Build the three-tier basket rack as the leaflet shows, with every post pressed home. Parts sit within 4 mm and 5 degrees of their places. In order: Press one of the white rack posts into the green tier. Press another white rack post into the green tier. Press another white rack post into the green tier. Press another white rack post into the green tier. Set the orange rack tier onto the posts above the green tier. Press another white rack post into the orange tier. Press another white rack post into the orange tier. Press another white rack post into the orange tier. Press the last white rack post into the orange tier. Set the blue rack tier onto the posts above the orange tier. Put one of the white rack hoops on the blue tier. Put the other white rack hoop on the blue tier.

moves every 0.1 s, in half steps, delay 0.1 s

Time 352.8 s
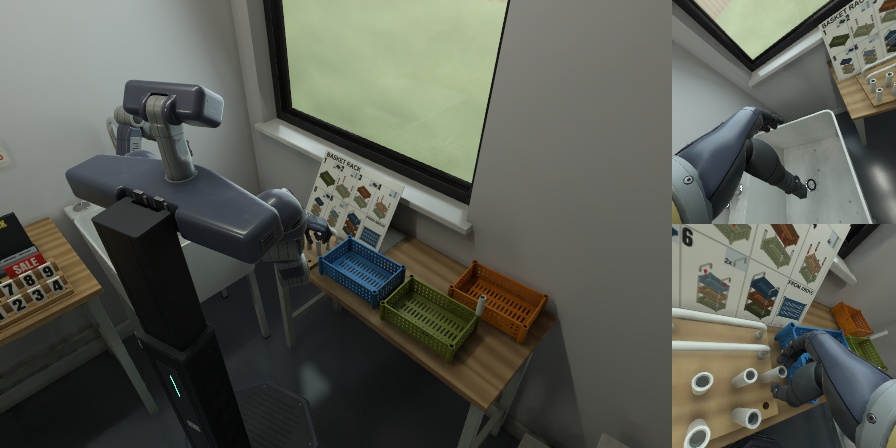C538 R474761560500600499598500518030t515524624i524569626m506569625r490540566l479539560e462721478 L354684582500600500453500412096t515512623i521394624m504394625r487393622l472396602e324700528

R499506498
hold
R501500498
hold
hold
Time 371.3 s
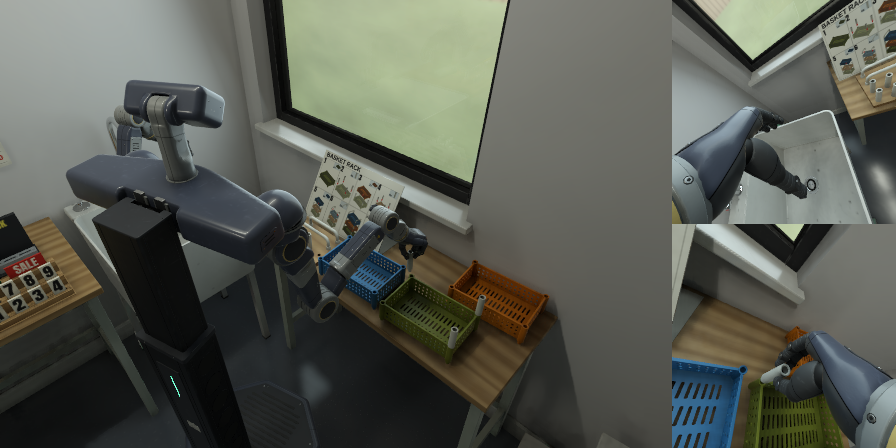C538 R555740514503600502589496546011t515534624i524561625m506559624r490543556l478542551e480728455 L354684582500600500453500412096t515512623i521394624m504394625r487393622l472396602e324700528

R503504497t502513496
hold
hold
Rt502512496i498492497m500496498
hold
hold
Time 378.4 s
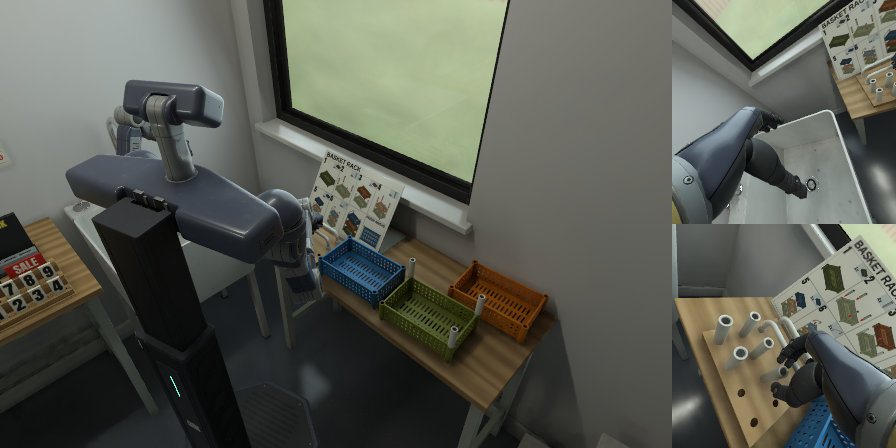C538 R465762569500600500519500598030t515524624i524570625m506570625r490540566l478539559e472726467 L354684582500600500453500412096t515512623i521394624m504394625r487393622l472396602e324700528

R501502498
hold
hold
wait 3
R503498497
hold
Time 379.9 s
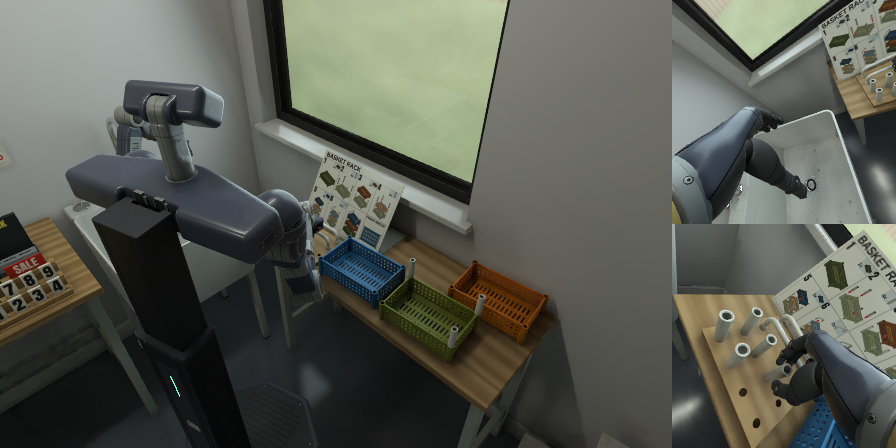C538 R466764569500600500519500598020t515529624i524564625m506564625r490540566l478539559e472726466 L354684582500600500453500412096t515512623i521394624m504394625r487393622l472396602e324700528

Rt500501501i500496500m500496500
Ri500497500m500497501r500500501
R501496498t500504500i500496500m500496500
R501490498t501508498i499497499m500497499r500500499
R499480498t502517494i499492497m500493497r500500497l500500498
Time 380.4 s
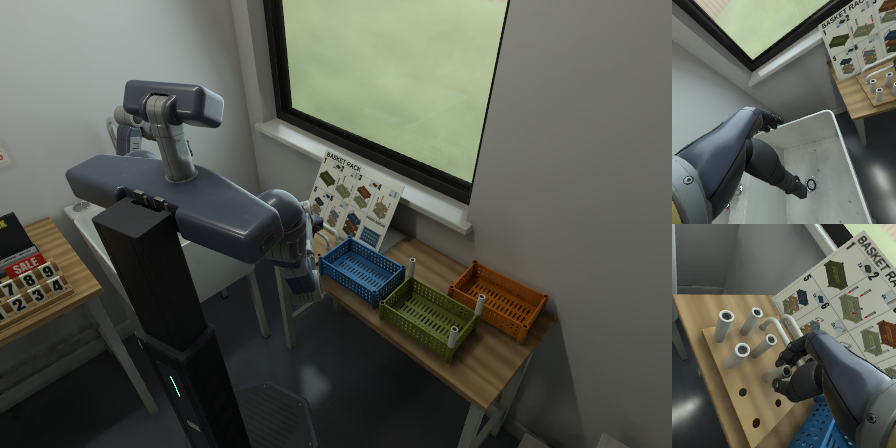C538 R466764569500600500519500598014t515531625i524561626m506560625r490540566l478539559e472726466 L354684582500600500453500412096t515512623i521394624m504394625r487393622l472396602e324700528

R499468496l501500497
R502458493t501516495i499490497m500493497r500500497
R508454485t501514495r500500497l501501498
R519454474r500500497l501500498
R534456453500500500500r500500497l500500498
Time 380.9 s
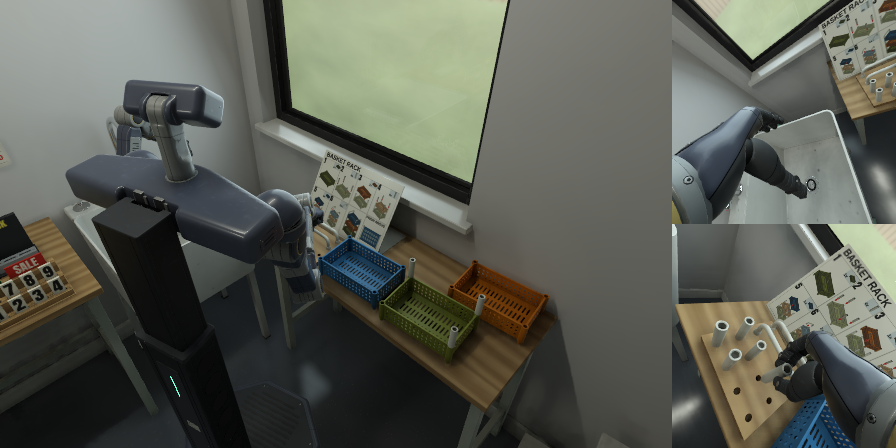C538 R467754567500600500519500598011t515534624i524561625m506559625r490540562l479540556e472726467 L354684582500600500453500412096t515512623i521394624m504394625r487393622l472396602e324700528

R548456436
R554454426500500500500t501516495i498490497r500501497l500500498
R557454423t502517495m500493497l500501498
R560458420500500500500t502516495r500501497l500501498
R561468416l500501498
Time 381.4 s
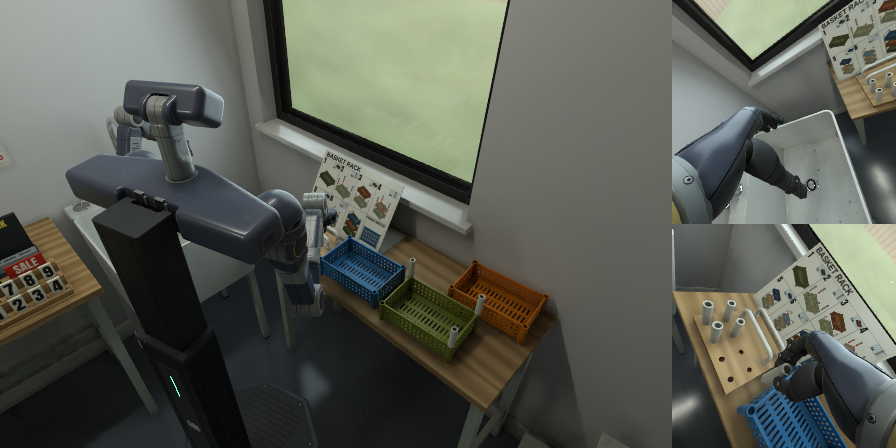C538 R480741549500600501519499598011t515534624i525560626m506559625r490541558l479540553e472729457 L354684582500600500453500412096t515512623i521394624m504394625r487393622l472396602e324700528

R564484413500500500500t502514496i498491497m499494498r500501498
R564496413t501512496l500501499
R564502411500500500500t501511497i498492497m499495498r500502499
R564502411t501510497m500496498
R564500411i498493497
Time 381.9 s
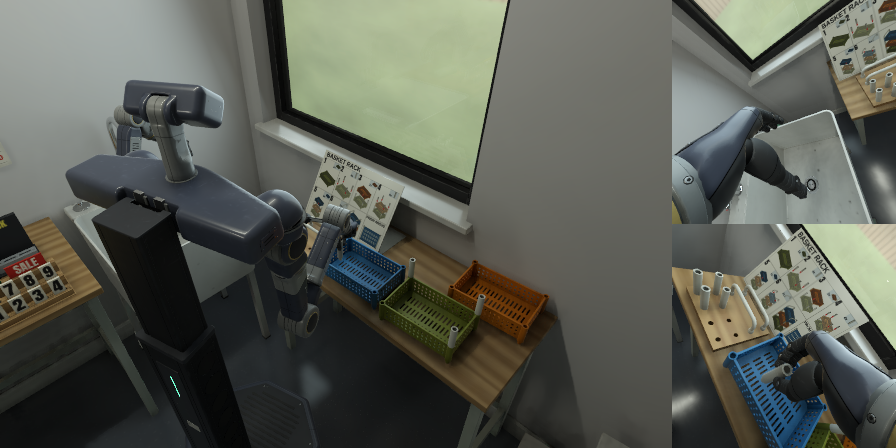C538 R498739526500600502519498598011t515533624i524560625m506558625r490542556l478542551e467731443 L354684582500600500453500412096t515512623i521394624m504394625r487393622l472396602e324700528

R564500411500500500500t502510497i498494498m500497498
R564500411
R566500410502500499500t502511497i499493498
R564498413t501512496i499492497m500496498
R561498416t501513496i499491497m500495498
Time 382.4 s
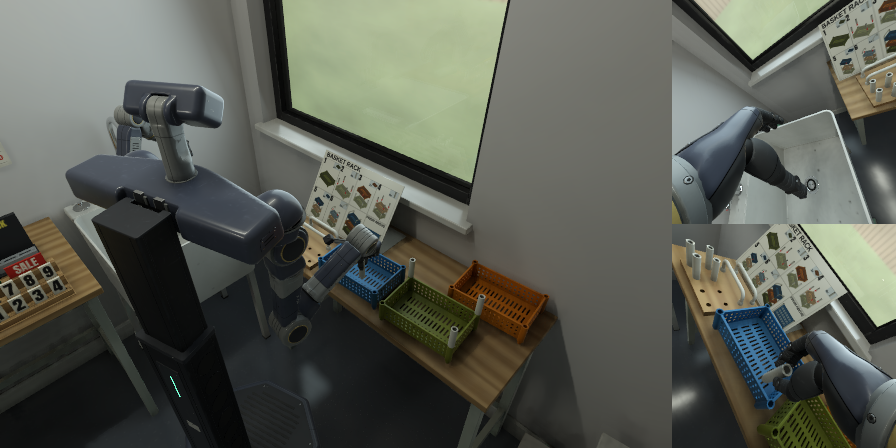C538 R516738502500600504519496598011t516533624i524561625m506559624r490543556l478542551e462732438 L354684582500600500453500412096t515512623i521394624m504394625r487393622l472396602e324700528

R555500424
R548502434
R536506450
R522510467500500500500
R510508483
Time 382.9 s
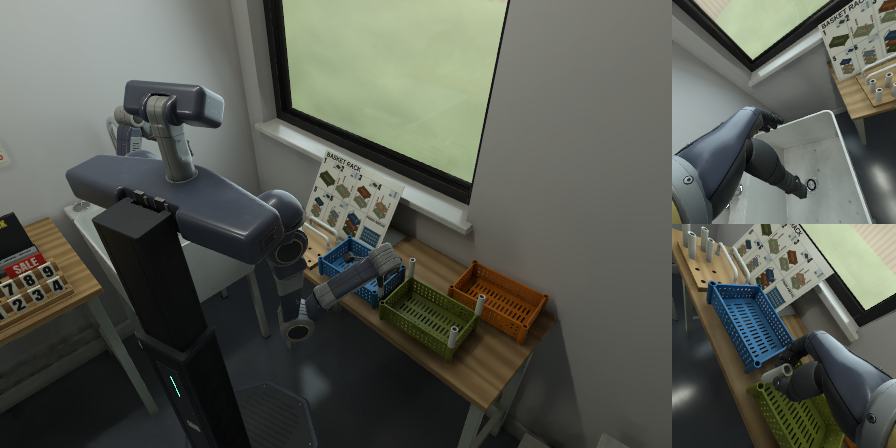C538 R528739484500600504519496598011t515533624i524560625m506559624r490543556l478542551e465732441 L354684582500600500453500412096t515512623i521394624m504394625r487393622l472396602e324700528

R502506493
hold
hold
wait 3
R500500500
hold
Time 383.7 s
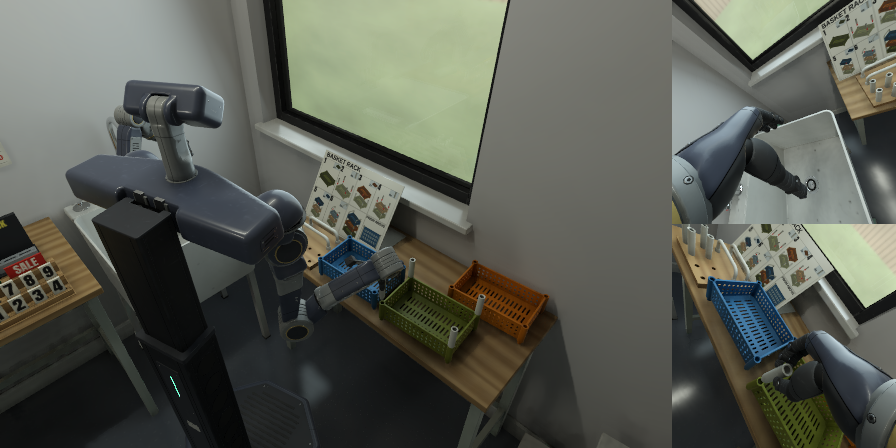C538 R529740483500600504519496598011t515533624i524560625m506559624r490543556l478542551e465732441 L354684582500600500453500412096t515512623i521394624m504394625r487393622l472396602e324700528

R499500498
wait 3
R501506498
R501510498498500501500
R502510499496500501500
R502510499496500501500
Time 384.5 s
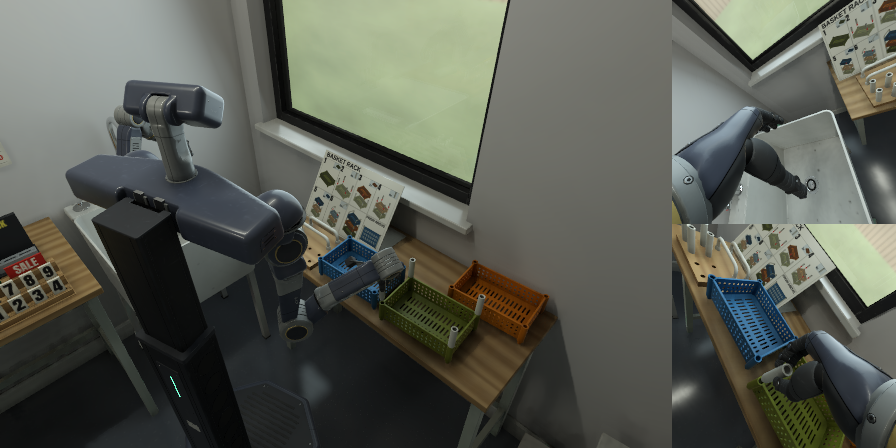C538 R529742483500600503519497598011t515533624i524560625m506559624r490543556l478542551e465732441 L354684582500600500453500412096t515512623i521394624m504394625r487393622l472396602e324700528

R502510499
R501512498
R501512498
R501510498500500500500
R499510498
